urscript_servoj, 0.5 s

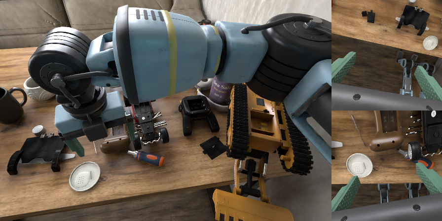R joints 128 -1 -90 89 -85 91 -103, 444 90 111, 0 0 -100, 21 -98 0, 104. L joints 169 71 -101 106 114 -116 40, 409 405 315, 0 0 -100, 0 -100 0, 110. Torso joints 303. Camera 223 -12 451, 65 -10 -75, -15 -99 0
servoj([2.2426, -0.0163, -1.5649, 1.5454, -1.4853, 1.5796, -1.7945]) # right
rq_move(14) # right
servoj([2.9427, 1.2381, -1.7644, 1.8570, 1.9912, -2.0174, 0.6903]) # left
rq_move(0) # left
set_torso([0.303])

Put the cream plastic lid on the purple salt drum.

servoj([2.1998, -0.2019, -1.5947, 1.4124, -1.5243, 1.5415, -1.7855]) # right
rq_move(23) # right
servoj([2.9418, 1.2373, -1.7635, 1.8578, 1.9911, -2.0172, 0.6921]) # left
